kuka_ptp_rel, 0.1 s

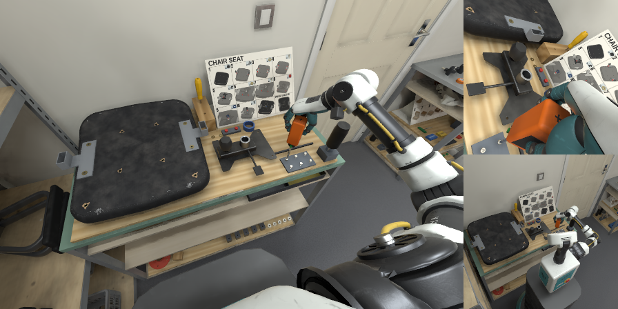R joints 13 63 106 81 -74 -24, 458 -414 205, 1 -2 -100, 78 63 0, 36, tips 14 21 124, 25 71 125, 7 72 126, -10 44 56, -22 42 51. Torso joints 381. Base. Head -20 50. Camera 72 -33 677, 59 -22 -78, -34 -94 0

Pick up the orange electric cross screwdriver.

GRIP(20.7)
